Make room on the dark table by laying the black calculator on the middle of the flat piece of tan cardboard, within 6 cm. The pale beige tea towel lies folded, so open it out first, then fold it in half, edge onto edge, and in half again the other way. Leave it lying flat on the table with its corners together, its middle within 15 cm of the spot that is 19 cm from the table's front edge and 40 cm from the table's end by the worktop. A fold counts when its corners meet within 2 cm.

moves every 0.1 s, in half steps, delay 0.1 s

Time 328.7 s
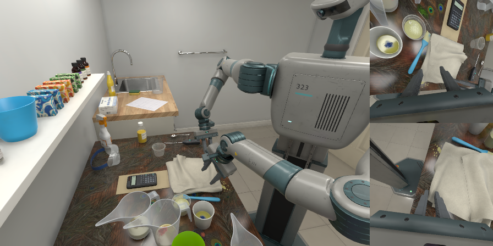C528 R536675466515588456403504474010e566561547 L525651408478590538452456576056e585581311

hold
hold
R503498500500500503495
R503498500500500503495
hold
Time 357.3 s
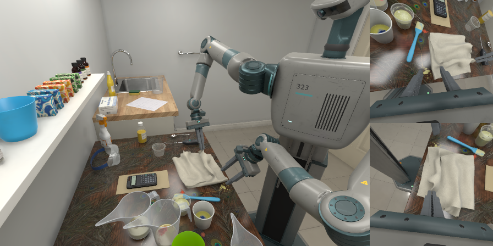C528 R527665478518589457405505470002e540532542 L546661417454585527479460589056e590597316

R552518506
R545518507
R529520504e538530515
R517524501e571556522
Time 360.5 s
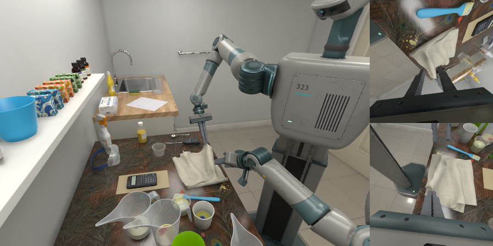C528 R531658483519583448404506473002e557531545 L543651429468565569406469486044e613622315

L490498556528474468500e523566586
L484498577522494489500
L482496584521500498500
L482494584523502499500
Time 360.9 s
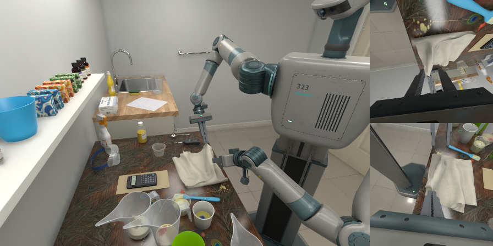C528 R531658483519583448404506473002e556531545 L541651439469559575406492467044e618634328

L483494579521502498500
L488496554
hold
L500498506501500502500
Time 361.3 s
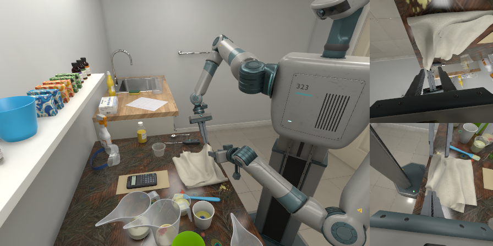C528 R531658483519583448404506473002e556531545 L537650451470551581406497467044e616638338

L503498500501500502500
hold
L501500502
L499512514502500499500
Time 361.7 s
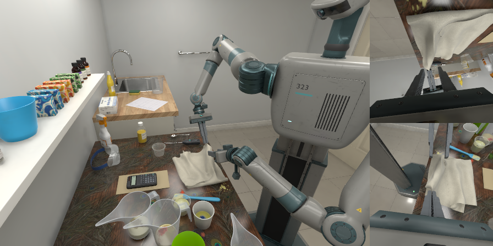C528 R531658483519583448404506473002e557531545 L537650451470550581406497467044e616638339

L498526528
L497536539503502497500e492506531
L497538539503502497500e483496520
L496538535503502497500e473486505
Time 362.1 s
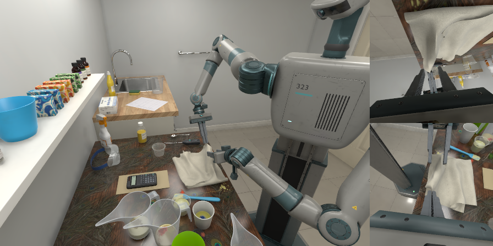C528 R531658483519583448404506473002e557531545 L537655456471550582405499468044e616639343

L497538531e469480497
L497536524e465476493
L498534520e467474491
L499534514e467474489
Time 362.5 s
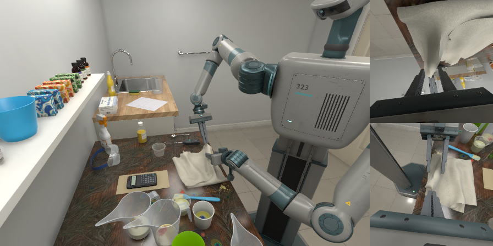C528 R531658483519583448404506473002e557531545 L536662462472549583405500468044e611636343

L499530514e469474492
L498522507e478482495
L500510503
hold
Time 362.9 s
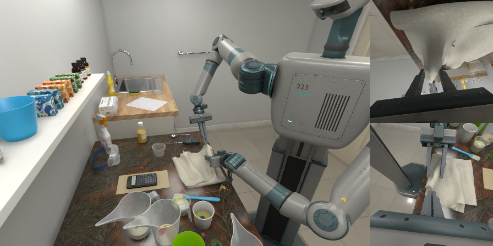C528 R531658483519583448404506473002e557531545 L535666464472549583405500468044e606632341

L503498500500500500490
L503498500500500500489
hold
hold
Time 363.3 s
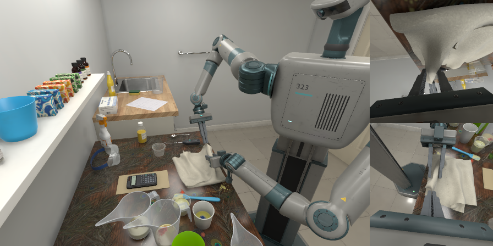C528 R531658483519583448404506473002e557531545 L535667464472549583405500468033e606632341

L502498499500500500490
hold
L503498500500500500497
L503498500
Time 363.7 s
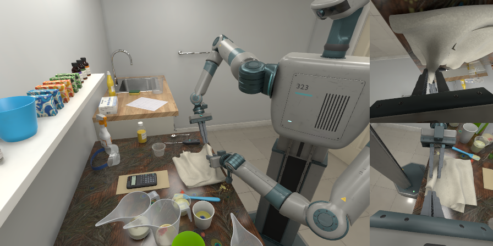C528 R531658483519583448404506473002e557531545 L535667464472549583405500468020e606632341

L503498500501500502490
hold
hold
hold
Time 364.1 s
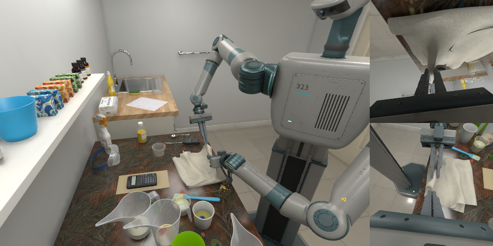C528 R531658483519583448404506473002e557531545 L535667464472549583405500468014e606632341

L502500499500500500493
hold
L502498499500500500494
L502498499500500500494
L503498500500500500494
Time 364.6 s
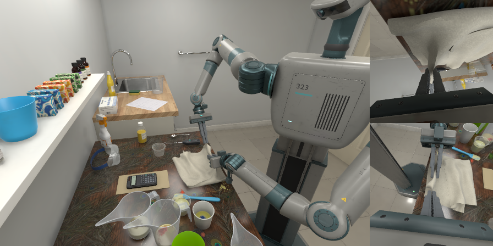C528 R531658483519583448404506473002e557531545 L535667464472549583405500468012e606632341

hold
hold
hold
L502498499
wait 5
L500498497
hold
hold
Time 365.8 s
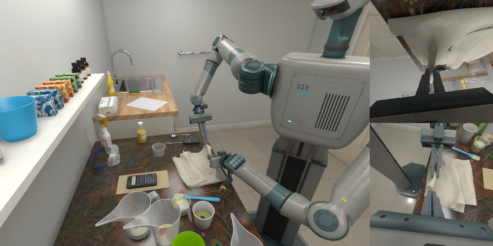C528 R531658483519583448404506473002e557531545 L535667464472549583405500468011e606632341

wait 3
L503500500
R503498500500500500509
hold
hold
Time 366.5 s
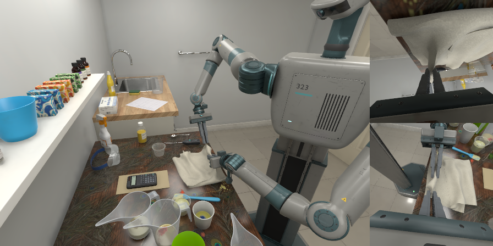C528 R531658483519583448404506473007e557531545 L535667464472549583405500468011e606632341

hold
R502498499500500500511
hold
R501498502499500498504
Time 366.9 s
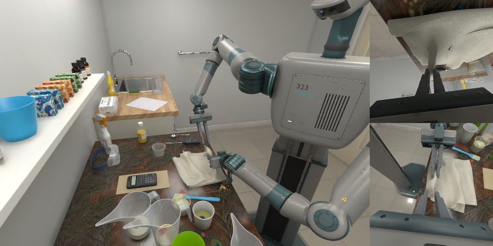C528 R531658483519583448404506473022e557531545 L535667464472549583405500468011e606632341

R498488513494502500500e511500501
R495478525492502499504e518494500
R493474535487504498500e523492502
R494480536485504497503e518502503
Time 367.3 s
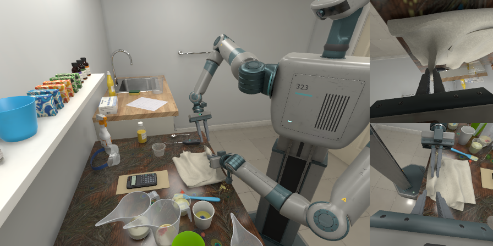C528 R530656485520582446404506474030e558530545 L535667464472549583405500468011e606632341

R495492538482504497500e518524506
R495504538482504497503e526544509
R495512541481504495500e525560511
R495516538482504497500
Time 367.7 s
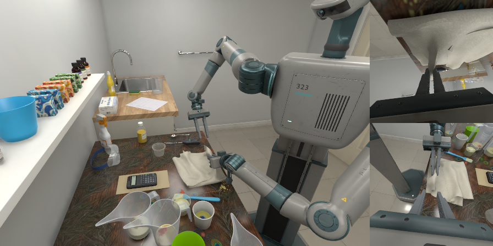C528 R529655493520575437403505476036e562533546 L535667464472549583405500468011e606632341

R499512527487502498500
hold
L502498499
hold
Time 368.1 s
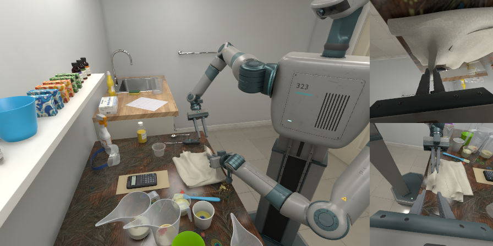C528 R528657497520570431403505477036e565541547 L535667464472549583405500468011e606632341

hold
hold
R506510500490500498500 L509486498e508510504
R508520501480500498500 L515474496503500500500e521520506
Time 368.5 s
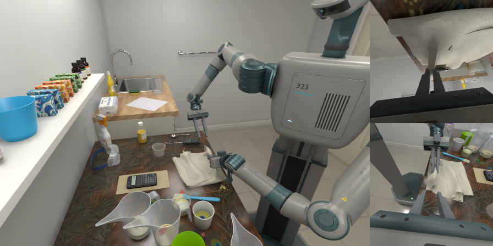C528 R529657497520570431403505477036e565541547 L535667464472549583405500468011e606632341

R511530501472502498500 L519466495e527524504
R513528502472502498500 L520466496e528522508
R510520499 L516476497e519516507
R504508499492500499500
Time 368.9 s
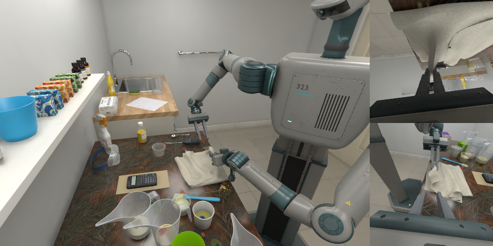C528 R530662498520558421403503477036e567553548 L538662463472548583405500468011e611636341

hold
R502498499
hold
hold
hold
